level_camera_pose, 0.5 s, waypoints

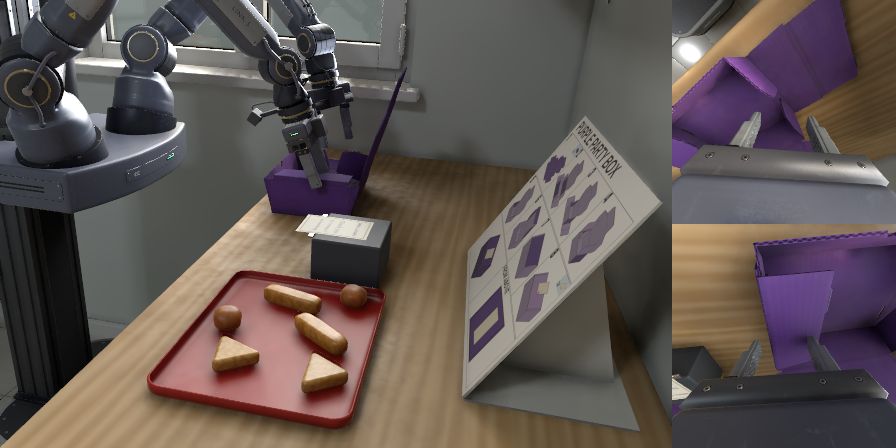R -18 350 1111, 36 93 4, 16 -10 98, 66. L 16 331 1343, 25 96 -10, 77 -13 63, 65. Base. Camera 437, 2 38 93, 100 -5 0
R496587528536593504516490598066 L504583586525596490577487563065 B500500500

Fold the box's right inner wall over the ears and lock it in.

R495588527535594503516491598066 L503581587508600497599492489090
